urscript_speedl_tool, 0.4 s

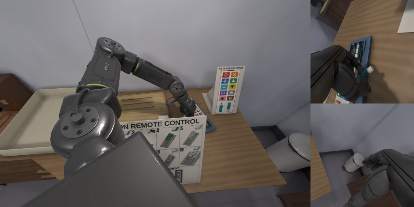R 457 220 68, 0 100 0, 80 0 60, 81, tips 13 -10 103, 18 89 104, 3 89 105, -11 90 102, -24 88 86. L 167 551 393, -1 99 14, -89 -7 45, 1, tips 15 -29 90, 15 -47 92, 6 -38 54, -9 -35 48, -18 -35 44. Base. Head 53 49. Camera 599, 0 76 65, 100 0 0

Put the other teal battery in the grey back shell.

speedl(in_tool([-0.001, 0.000, 0.000, 0.00, 0.00, 0.00]), a=5) # right
rq_move(0) # right
set_thumb([0.000, 0.000, 0.000]) # right
set_index([0.000, 0.000, 0.000]) # right
set_middle([0.000, 0.000, 0.000]) # right
set_ring([0.000, 0.000, 0.000]) # right
set_little([0.000, 0.000, 0.000]) # right
speedl(in_tool([-0.014, -0.105, -0.009, -0.16, -0.01, -0.87]), a=5) # left
rq_move(254) # left
set_thumb([0.000, 0.000, 0.000]) # left
set_index([0.000, 0.000, 0.000]) # left
set_middle([0.000, 0.000, 0.000]) # left
set_ring([0.000, 0.000, 0.000]) # left
set_little([0.000, 0.000, 0.000]) # left
set_base([0.000, 0.000, 0.000])
set_head([0.00, 0.00])
